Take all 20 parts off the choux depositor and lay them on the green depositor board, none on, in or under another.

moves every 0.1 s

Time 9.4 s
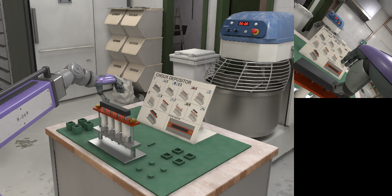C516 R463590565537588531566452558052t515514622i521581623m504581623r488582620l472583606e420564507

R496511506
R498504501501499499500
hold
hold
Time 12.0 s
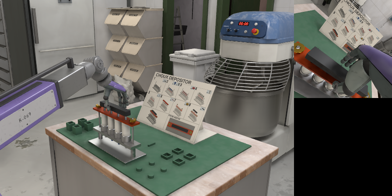C516 R465604569500600500575500566052t515514622i521581623m504581623r488582620l472583606e436558525

hold
Rt500503500i500495500m500497500r500497500l500502500
Rt500505500i500494500m500495500r500495500l500501500
Ri500494500m500495500r500495500l500499500
Ri500495500m500495500r500495500l500497501
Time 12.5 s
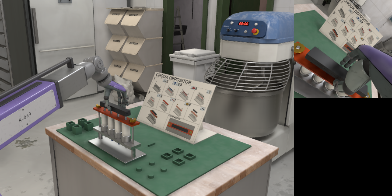C516 R465604569500600500575500566042t515518622i521575623m504576623r488577620l472583606e436558525

Ri500496500m500495500r500494500
Rt500501500i500496500m500495500r500494500
Rt500502500i500496500m500495500r500494500l500496501
Rt500504500i500496500m500495500r500494500l500495501
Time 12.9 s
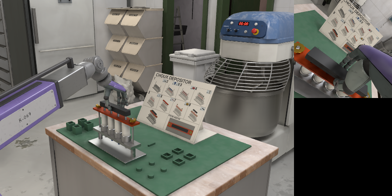C516 R465604569500600500575500566035t515520622i521570623m504569623r488569620l472580607e436558525

Rt500504500i500496500m500495500r500494500l500495501
Rt500505500i500496500m500495500r500494500l500495501
Rt500505500i500496500m500495500r500494500l500494500
Rt499500500i500496500m500495500r500494500l500495500
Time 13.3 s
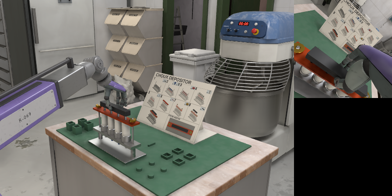C516 R465604569500600500575500566026t515523622i521565623m504564623r488563620l472572608e436558525

Ri500496500m499500500r500499499l500495500
Ri500495499l500494500
Ri500495499l500494500
Rt501508499i500499500m501497500r500499500l500493500
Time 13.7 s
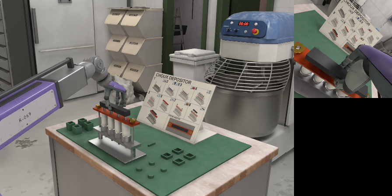C516 R465604569500600500575500566027t515521622i521562623m503564623r488563619l472566608e436558525

Rt501515496i500496499m501495498r500499500l500493500
Rt502521494i500492498m501494498r500498499
Ri500490497r500496499
Ri499488497m500493498
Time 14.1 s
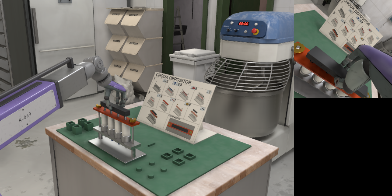C516 R465604569500600500575500566023t516525622i521563623m504563623r487562619l472560608e436558525

Rr500497499
hold
Rt501519494i500490497
hold
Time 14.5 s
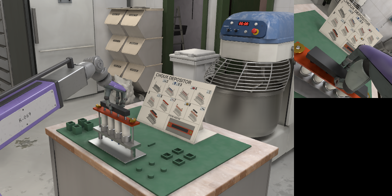C516 R465604569500600500575500566023t516524622i521562623m504562623r487562619l472559608e436558525

R499499498
hold
hold
hold
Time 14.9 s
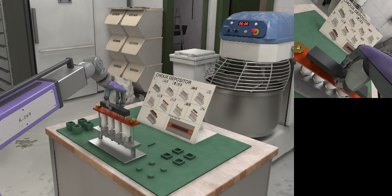C516 R465604569500600500575500566023t516524622i521562622m504562623r487562619l472559608e436558525

R500493499
R500487499
R500482498
R500481498
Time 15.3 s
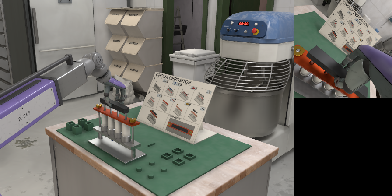C516 R465600569500600500575500566023t516524622i521563622m504562623r487562619l472559608e436555525

R502478498
R505478498
R514484497
R525491497t499518494
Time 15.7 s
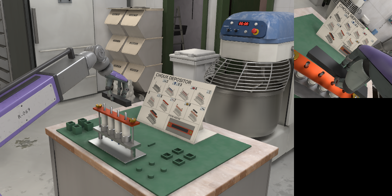C516 R469593569500600500575500566023t516524622i521563622m504562623r487562619l472559608e438549525

R539498495
R549503494
R555505493
R556506493
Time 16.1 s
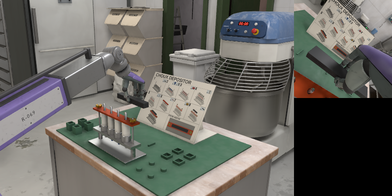C516 R488594567499600500575500566023t515524622i521562622m504562623r487562619l472559608e454549525

R557506493
R556506493
R557505493
R557506493
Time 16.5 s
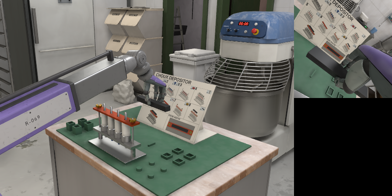C516 R510597564499600500575501566023t515524622i521562622m504562623r487562619l472559608e474551524

R557508493
R555512493
R553517493
R549523494
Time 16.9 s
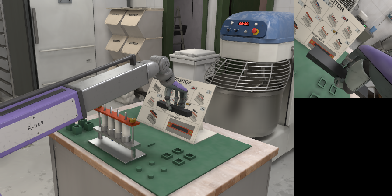C516 R530602562499600500575501566023t515524622i521562622m504562623r487562619l472559608e494556523

R543533495
R536540497
R526548498
R516552499
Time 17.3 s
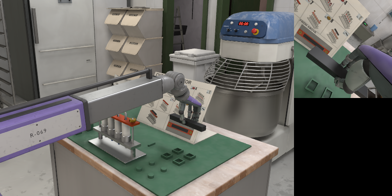C516 R546621561499600500575500566023t515524622i521562622m504562623r487562619l472559608e508569523

R509555499
R506554500
R504549500
R503541500
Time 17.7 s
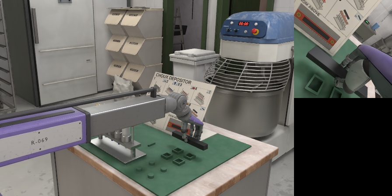C516 R548642561500600500575500566023t515524622i521562622m504562623r487562619l472559608e511588523

R502530499
R501521499
R500514499
R499512499
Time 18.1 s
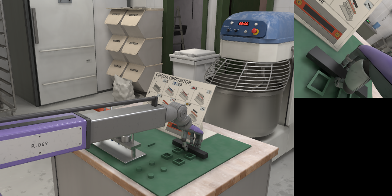C516 R549650561500600500575500566023t515524622i521562622m504562623r487562619l472559608e511597524

R500507499
R500502499
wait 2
Rt499509498i500495499m500497499r501499500
Rt500500501i500501500m500501500r500501500
Rt500499500l500501500
Rm500501500
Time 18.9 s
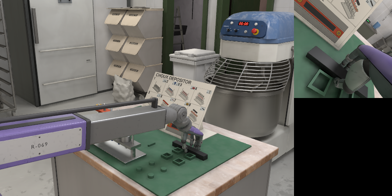C516 R549652561500600500575500566025t515523622i521563623m504563623r487562619l472559608e512599524

Rt500500499i500501500m500501500r500501500l500502500
Rt500499500m500501500r500502500l500502500
Rt500496500i500505500m500505500r500506500l500506500
Rt500493500i500510501m500511500r500512500l499512500
Ri500511501m500512500r500512500l500514500
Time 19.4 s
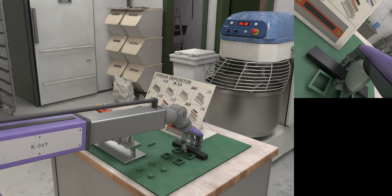C516 R549652561500600500575500566036t515518622i521569623m504569623r487569619l472567608e511599524

Rt500498500
Rt499501500l501507499
Rt500502500
Rt500502500i500501499
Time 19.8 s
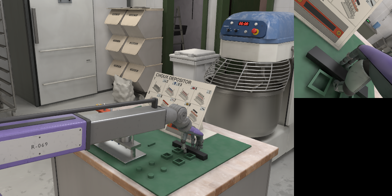C516 R549652561500600500575500566045t515517622i521576624m504577623r487577619l472578607e511599524

hold
R500496499
R500491499
R500483499
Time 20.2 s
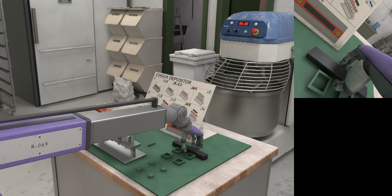C516 R549651561500600500575500566044t515518622i521577623m504577623r487577619l473579607e511598524

R499477499
R499476498
R500479499
R500485499
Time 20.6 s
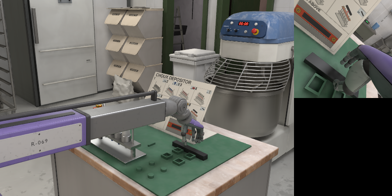C516 R549642561500600500575500566044t515518622i521577623m504577623r487577619l473579607e511591523

hold
hold
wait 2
Rt500497501i500504501m501502500
Rt500489502i501513500m501509501r501488497l500496501
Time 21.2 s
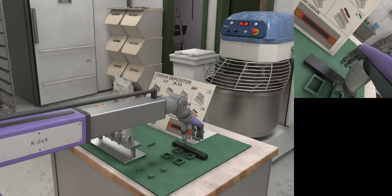C516 R549641561500600500575500566048t515516623i521580623m504578623r487577619l473579607e511589523

Rt500480501i502521498m501518501r502469485l504477497
Rt500477499i502521496m502523500r503464473l507463484
Rt500483498m502519498r503471469l507464469
Ri501506498r502485479l506480470
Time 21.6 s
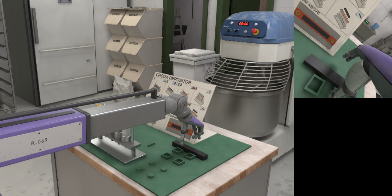C516 R549641561500600500575500566093t515493623i523602620m506601624r490539593l479542592e511589523

Rl503491482
Rm500501500l502497491
R500497499t500502500i500499500m500497500r500498493l501498495
R498490498500502500500t500506500i500495501m500493500
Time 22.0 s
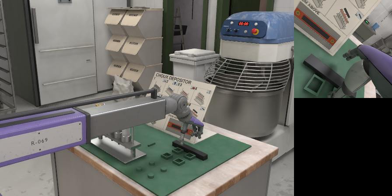C516 R549640561500600500575500566093t515492622i524602619m506604623r491532581l482533571e511589523

R496480497500504500500t500509500i500492502m500491500
R493466496500506500500t500510500i500492502m500490500
R491455495500508500500t500510500i500492502m500489500
R486448494500512500500t500511500i500491502m500489500
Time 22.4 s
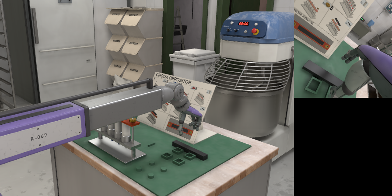C516 R546627560500600500581500559072t515504622i524592622m506590623r491532579l482532570e508579523

R482448493500515500500t500511500i500490501m500489500
R478453492500518500500t500508500i500489501m500489500
R476461491500519500500t500506500i500489500m500489500
R474470492499520500500t500505500i500495500m500495500
